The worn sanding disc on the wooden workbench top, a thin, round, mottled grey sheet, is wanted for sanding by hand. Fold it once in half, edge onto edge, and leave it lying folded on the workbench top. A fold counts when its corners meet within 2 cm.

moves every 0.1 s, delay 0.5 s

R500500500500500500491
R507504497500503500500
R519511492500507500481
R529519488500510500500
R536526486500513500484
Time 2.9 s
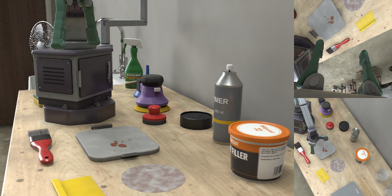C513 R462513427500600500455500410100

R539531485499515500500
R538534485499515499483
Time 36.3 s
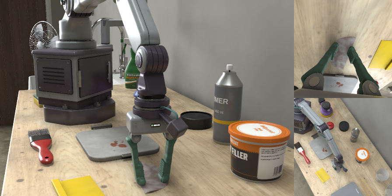C513 R500574399500600500403500475027

R499482502
R497470505
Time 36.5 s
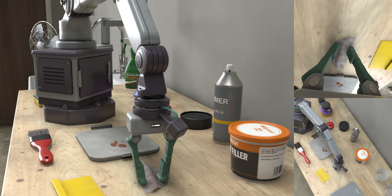C513 R500574398500600500403500475024

R493463510500500500531
R488462518
R484466524500500500540
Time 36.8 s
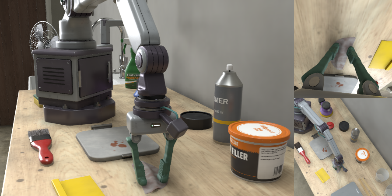C513 R500573399500600500403500475023

R484476524501500500539
R487486521
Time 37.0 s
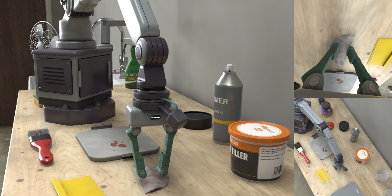C513 R500568399500600500403500475023

R492493513
hold
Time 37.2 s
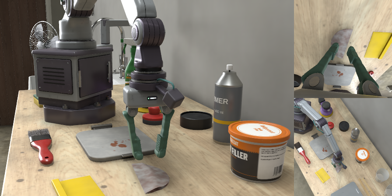C513 R498560402501600499403500475032

hold
hold
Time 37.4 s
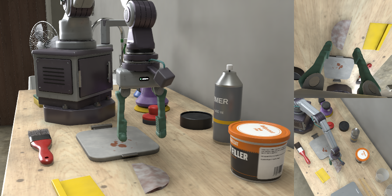C513 R494553407501600499403501475071

hold
hold
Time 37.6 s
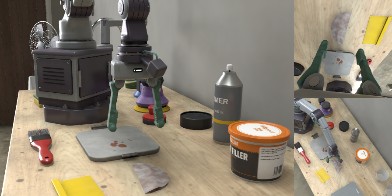C513 R492551411501600500403501475079

hold
hold
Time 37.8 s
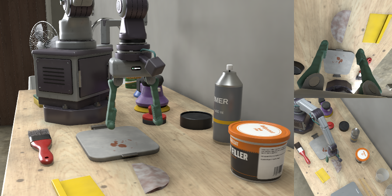C513 R491550412501600500403501475079

hold
hold
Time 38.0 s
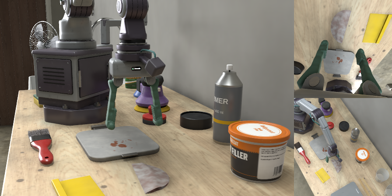C513 R491550412501600500403501475079

hold
hold
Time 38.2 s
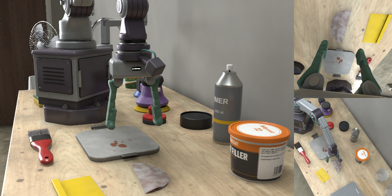C513 R491550412501600500403501475079

hold
hold
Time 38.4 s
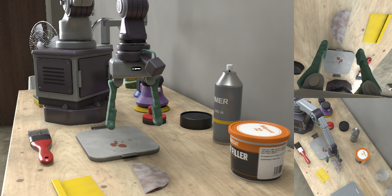C513 R491550412500600500403501475079

hold
hold
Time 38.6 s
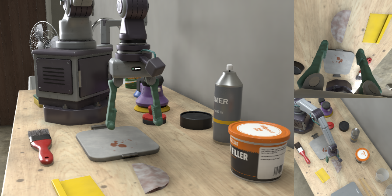C513 R491550412500600500403501475079

done
